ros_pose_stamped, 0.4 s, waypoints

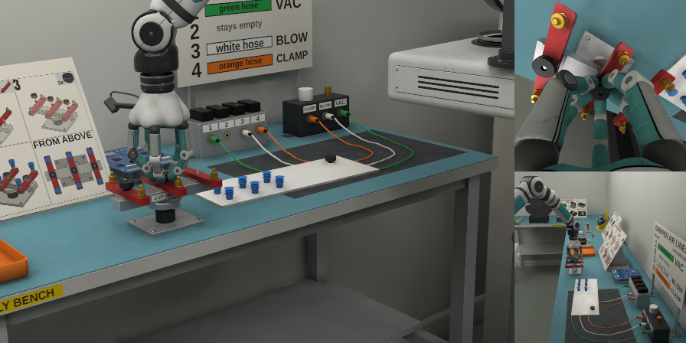R 483 446 978, 0 0 -100, -50 -87 0, 19, tips 0 -17 146, 17 -7 147, 11 14 147, -10 14 146, -17 -5 146. Camera -722 1301 1399, 71 -64 -28, -67 -74 -3
pose: {position: {x: 0.4829, y: 0.4456, z: 0.9781}, orientation: {x: 0.967, y: -0.257, z: 0.002, w: 0.000}}
gripper: {position: 0.0192}
thumb: {thumb_x: 0.0000, thumb_y: -0.0174, thumb_z: 0.1464}
index: {index_x: 0.0168, index_y: -0.0066, index_z: 0.1469}
middle: {middle_x: 0.0112, middle_y: 0.0141, middle_z: 0.1469}
ring: {ring_x: -0.0100, ring_y: 0.0143, ring_z: 0.1465}
little: {little_x: -0.0166, little_y: -0.0054, little_z: 0.1457}

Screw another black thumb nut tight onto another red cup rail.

pose: {position: {x: 0.4826, y: 0.4462, z: 0.9788}, orientation: {x: 0.976, y: -0.217, z: 0.001, w: 0.002}}
gripper: {position: 0.0177}
thumb: {thumb_x: 0.0000, thumb_y: -0.0184, thumb_z: 0.1464}
index: {index_x: 0.0169, index_y: -0.0074, index_z: 0.1469}
middle: {middle_x: 0.0121, middle_y: 0.0143, middle_z: 0.1469}
ring: {ring_x: -0.0100, ring_y: 0.0154, ring_z: 0.1465}
little: {little_x: -0.0177, little_y: -0.0055, little_z: 0.1457}
